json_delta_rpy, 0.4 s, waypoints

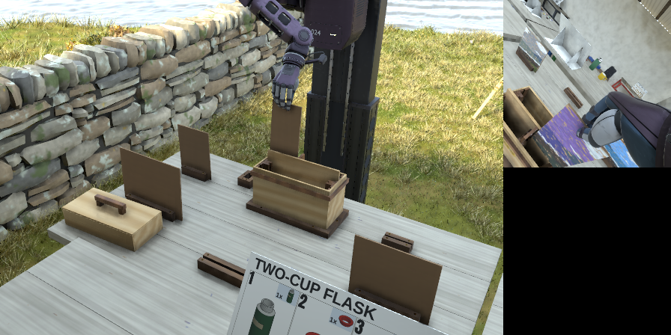R 450 40 329, 10 -2 -99, 98 15 10, 0, tips 14 32 104, 18 44 106, 4 42 104, -10 39 102, -23 39 92. Base. Camera 1672 655 893, -75 -45 -49, -52 86 1

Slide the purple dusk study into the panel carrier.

{"arm": {"position": {"x": -1.6, "y": 1.3, "z": -1.6}, "rotation": {"roll": 1.1, "pitch": 0.8, "yaw": 2.2}, "thumb": {"thumb_x": -0.3, "thumb_y": 24.4, "thumb_z": -11.3}, "index": {"index_x": -1.9, "index_y": -16.0, "index_z": -7.7}, "middle": {"middle_x": -0.1, "middle_y": -7.5, "middle_z": -4.4}, "ring": {"ring_x": 0.8, "ring_y": -2.3, "ring_z": -1.1}, "little": {"little_x": -0.1, "little_y": -0.3, "little_z": -0.1}}, "base": {"forward": -0.1, "left": -0.1, "turn_left": 0.0}}
